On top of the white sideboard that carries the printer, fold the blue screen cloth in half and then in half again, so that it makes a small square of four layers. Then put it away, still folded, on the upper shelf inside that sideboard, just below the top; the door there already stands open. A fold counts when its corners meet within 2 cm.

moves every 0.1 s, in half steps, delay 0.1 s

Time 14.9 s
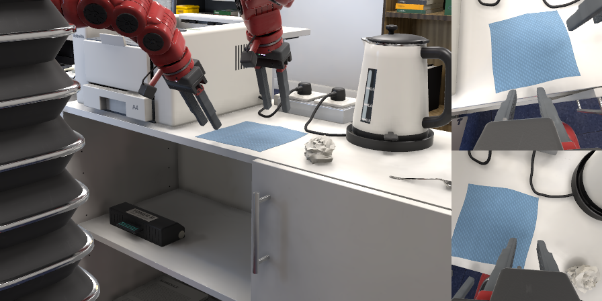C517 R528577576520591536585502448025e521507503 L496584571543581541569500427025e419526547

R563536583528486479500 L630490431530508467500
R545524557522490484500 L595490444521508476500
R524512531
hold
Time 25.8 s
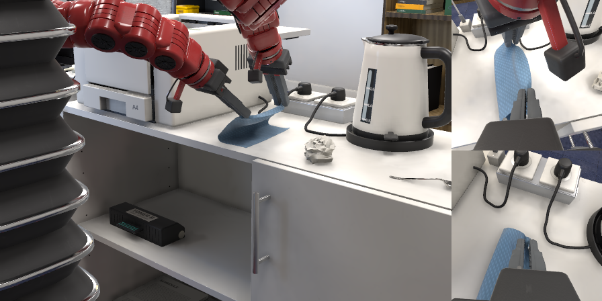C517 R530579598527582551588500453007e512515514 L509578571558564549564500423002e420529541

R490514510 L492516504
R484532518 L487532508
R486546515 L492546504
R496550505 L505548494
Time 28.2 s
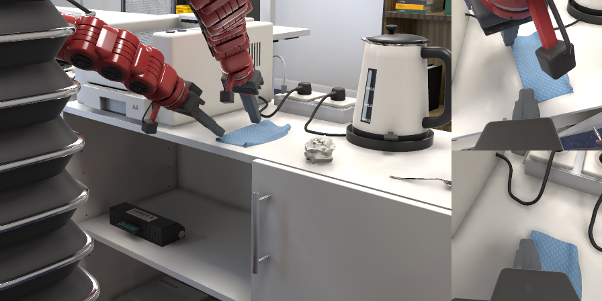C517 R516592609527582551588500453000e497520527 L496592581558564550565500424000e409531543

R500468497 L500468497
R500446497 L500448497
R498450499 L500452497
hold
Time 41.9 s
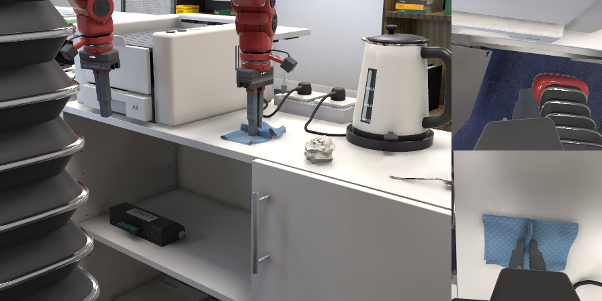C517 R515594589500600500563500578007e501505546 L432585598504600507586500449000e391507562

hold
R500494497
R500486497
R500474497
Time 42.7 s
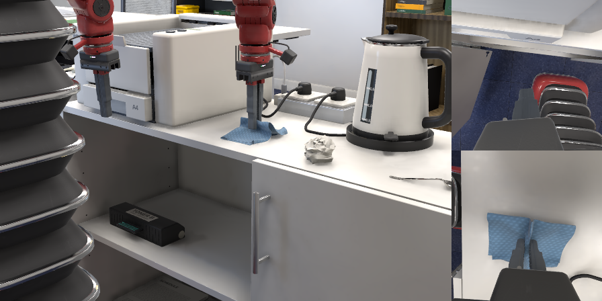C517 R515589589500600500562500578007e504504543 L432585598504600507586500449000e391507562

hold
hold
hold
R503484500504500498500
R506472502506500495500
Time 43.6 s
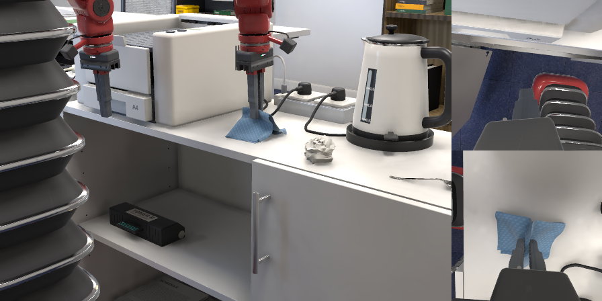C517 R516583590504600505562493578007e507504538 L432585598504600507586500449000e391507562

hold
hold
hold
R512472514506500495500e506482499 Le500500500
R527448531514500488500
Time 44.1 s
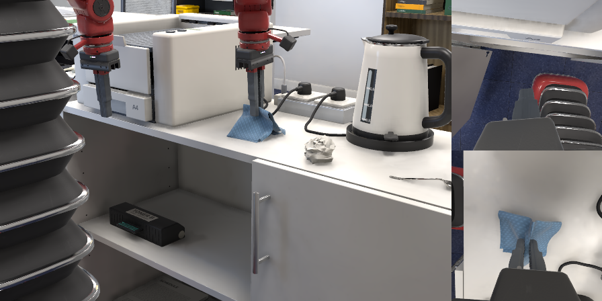C517 R516582591505600506562492578007e508504538 L432585598504600507586500449000e391507562

R541434549519500484500
R545440557519500484500
R539466545517500488500
R524494528512500491500
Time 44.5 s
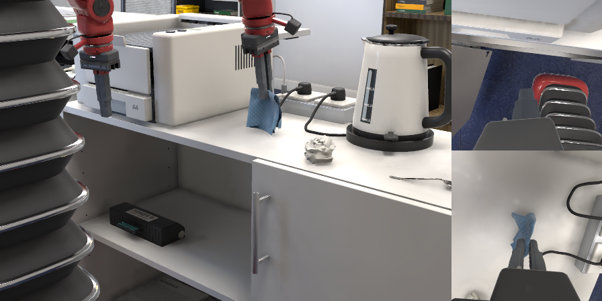C517 R523573599513598516561480576007e509499539 L432585598504600507586500449000e391507562

R501518498508500493500
R481532476506500495500
R465534456508500493500
R459532444508500493500
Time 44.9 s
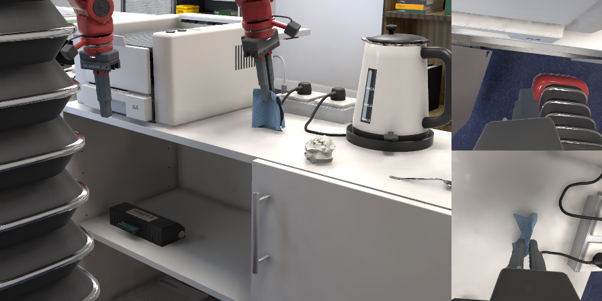C517 R521577597516597520560474575007e509503534 L432586598504600507586500449000e391507562

R456528442512500491500
R456528442517500488500
R457528447522500484500
R457528450527500481500e490536417
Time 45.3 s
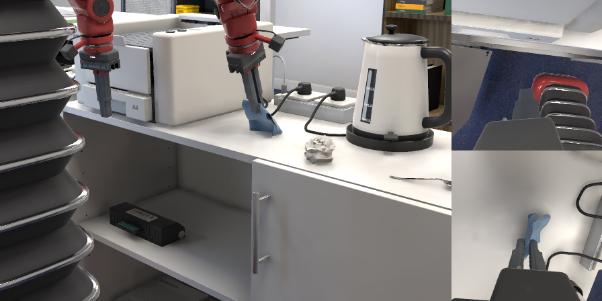C517 R515582589523593528558464573007e509509522 L432585598504600507586500449000e391507562

R461528453531500476500
R464528455535500474500
R464526458535498474500
R465526461535498474500
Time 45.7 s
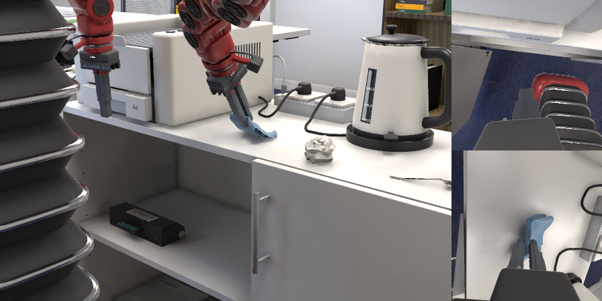C517 R509587581536583543552444565007e505516509 L432585598504600507586500449000e391507562

R469524461534500475500
R472522464531500476500
R481514473523500483500
hold
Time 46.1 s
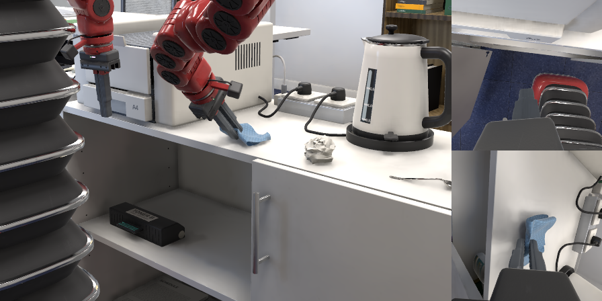C517 R504591576546569556543428554007e499525499 L432585598504600507586500449000e391507562

hold
hold
hold
hold
R490498487502500497500
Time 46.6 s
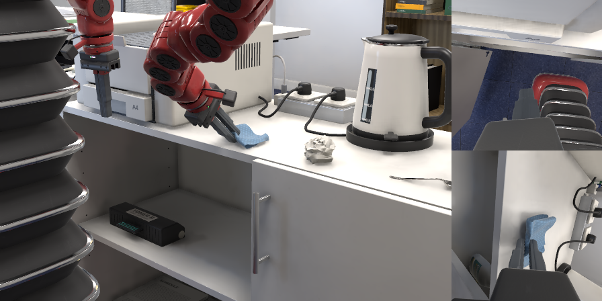C517 R504591575547567558542426552007e498526498 L432585598504600507586500449000e391507562

R481496476506500495500
R473496467509500492500
R472498464510500493500
R474500465506500495500
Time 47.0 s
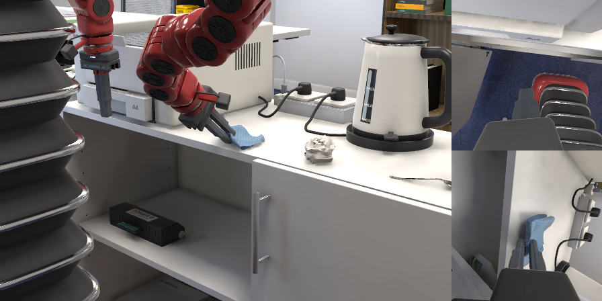C517 R500591571549563561539422549007e496528494 L432585598504600507586500449000e391507562

R479502469
R484502478
hold
hold
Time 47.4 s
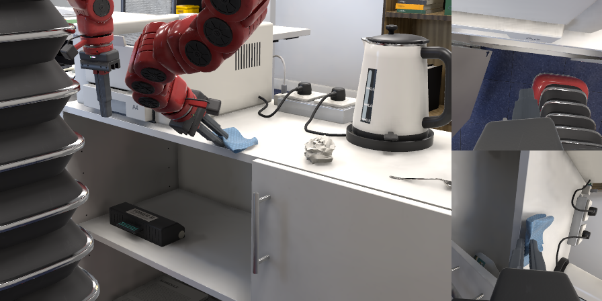C517 R498591567549561562539421548007e494529492 L432585598504600507586500449000e391507562

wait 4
R498498496500500500509
R496500495500500500521
hold
R498502496500500500527
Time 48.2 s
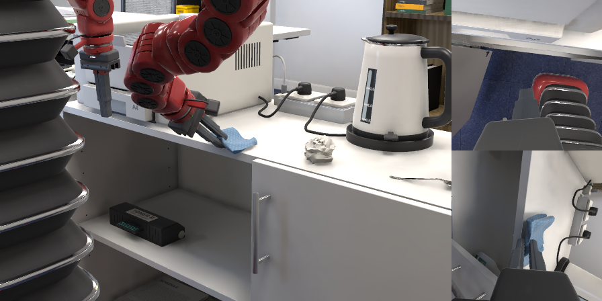C517 R497592567549562561539421548019e494529491 L432585598504600507586500449000e391507562

R498502496
R498502496
R497502498
R497500498
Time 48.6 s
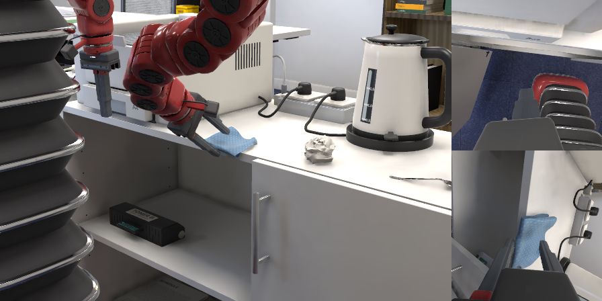C517 R497592566549562561539421548039e494530491 L432585598504600507586500449000e391507562

hold
hold
hold
R486494482502502501500
R475488471500506503497
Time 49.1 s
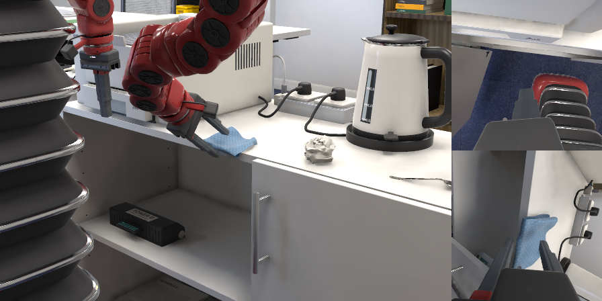C517 R496592566549562561539421548039e493530491 L432585598504600507586500449000e391507562

R476478469500516510500
R488470479500526517496
R503466490499534524500
R508464496498538529500
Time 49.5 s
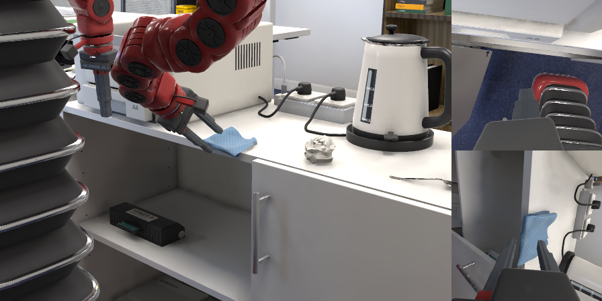C517 R493588562550566556550425543032e491528489 L432585598504600507586500449000e391507562

R516468499498540529500
R518474503500540530500
R518480506501540528500
R522486507499540527500
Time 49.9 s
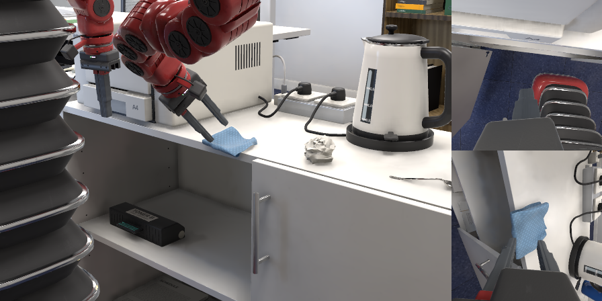C517 R496584563550575544570436531032e489526492 L432585598504600507586500449000e391507562

R525490507499540527500
R527492508498540529500
R527494508500540530500
R526492509500540530500
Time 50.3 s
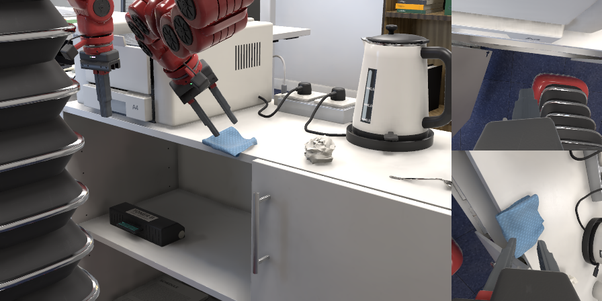C517 R500583564546583532584448514032e488525496 L432585598504600507586500449000e391507562

R524492511501540528500
R526494509499538527500
R526498509498538529500
R523498510500538530497
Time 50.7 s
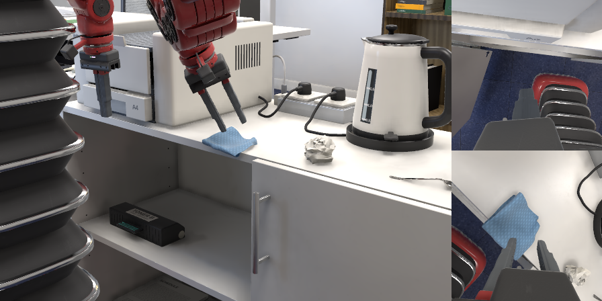C517 R504583566538590523593462494032e487523502 L432585598504600507586500449000e391507562

R523500510500540530500
R522504507500540530500
R520506507498540529500
R520506510499540527500
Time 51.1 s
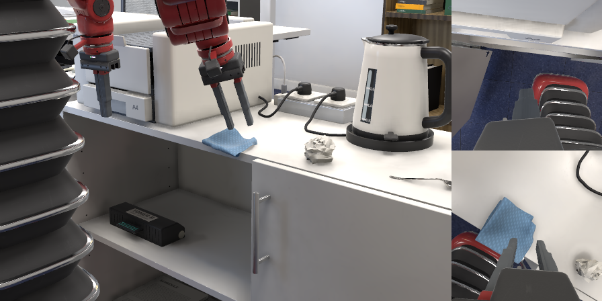C517 R508583567527595515594478474029e488522508 L432585598504600507586500449000e391507562

R517508510498538529500
R518510509500538530497
R518508513501538528500
R516508512501538528500
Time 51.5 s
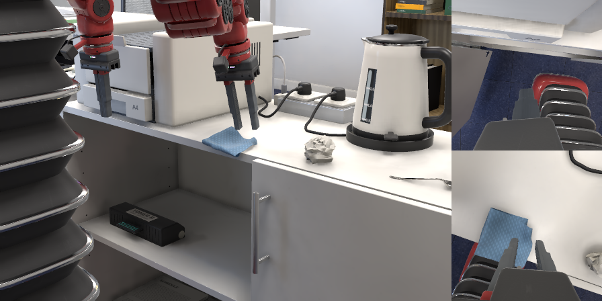C517 R511585570514599510588492454026e491521515 L432585598504600507586500449000e391507562

R512506507500528520500
hold
hold
hold
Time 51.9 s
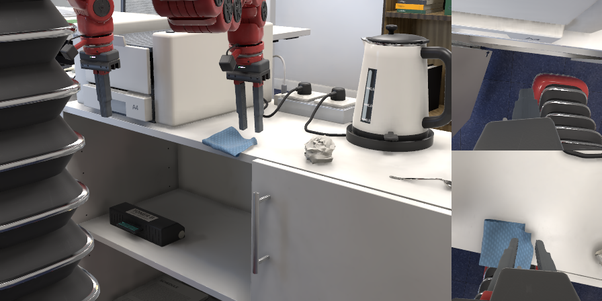C517 R512586571506599508582500443026e494520518 L432585598504600507586500449000e391507562

hold
hold
R503518500
R506536502500500500496
R506542502
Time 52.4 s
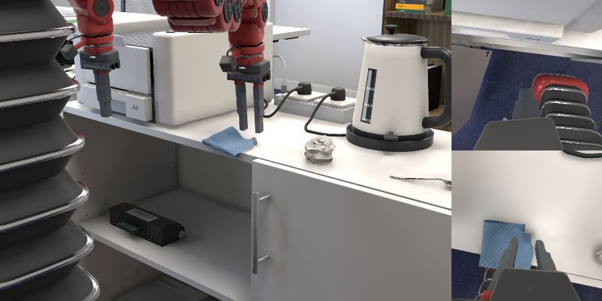C517 R513589571506599509582500443026e494521518 L432585598504600507586500449000e391507562

R503534500500500500488
R498518499
R494506501501500498486
R490502503
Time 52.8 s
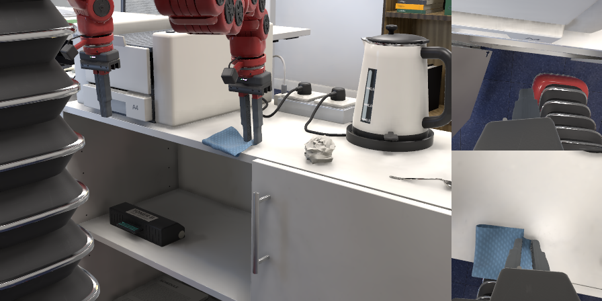C517 R513593572506599508582500443005e494522519 L432585598504600507586500449000e391507562

R489500504500500500500
R489500504
R489500504
hold
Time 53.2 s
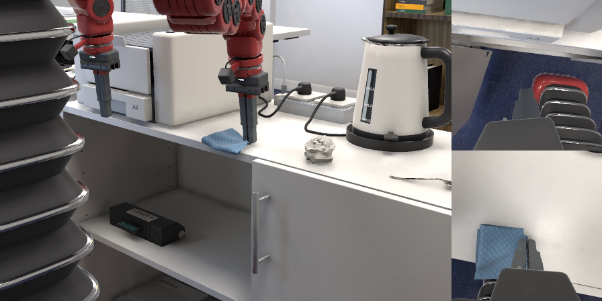C517 R511593573506599508582500443002e493522520 L432585598504600507586500449000e391507562

hold
R499496502
R502494504
R506492509
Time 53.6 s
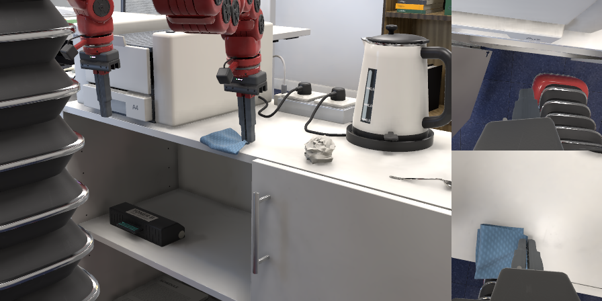C517 R511593573506599508582500443002e493522520 L432585598504600507586500449000e391507562

R511490516
R513492520
R516496522
hold
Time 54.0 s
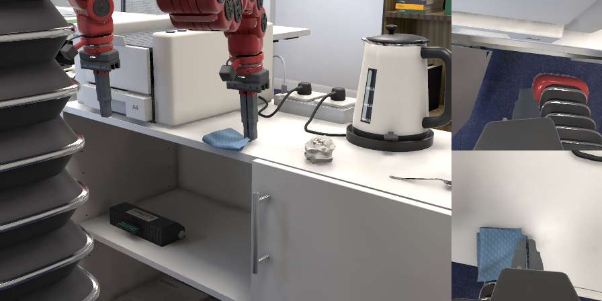C517 R513592576506600508582500443002e494520523 L432585598504600507586500449000e391507562

hold
R502496501
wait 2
R501500498
R502504497500500500510
